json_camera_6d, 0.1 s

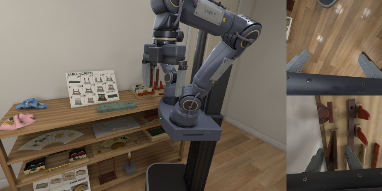R 103 -271 1647, -4 92 38, 44 36 -82, 47. L 53 -26 429, -3 93 36, 72 27 -64, 110. Base. Camera 544, 3 -93 -36
{"right": {"position": [0.103, -0.271, 1.647], "rotation": [0.897, -0.132, 0.422, 0.440, 0.357, -0.824], "gripper": 0.047}, "left": {"position": [0.053, -0.026, 0.429], "rotation": [0.690, -0.238, 0.683, 0.723, 0.270, -0.636], "gripper": 0.110}, "base": [0.000, 0.000, 0.000]}

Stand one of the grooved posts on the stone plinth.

{"right": {"position": [0.103, -0.271, 1.647], "rotation": [0.893, -0.135, 0.429, 0.448, 0.355, -0.820], "gripper": 0.007}, "left": {"position": [0.053, -0.026, 0.429], "rotation": [0.690, -0.238, 0.683, 0.723, 0.270, -0.636], "gripper": 0.110}, "base": [0.000, 0.000, 0.000]}
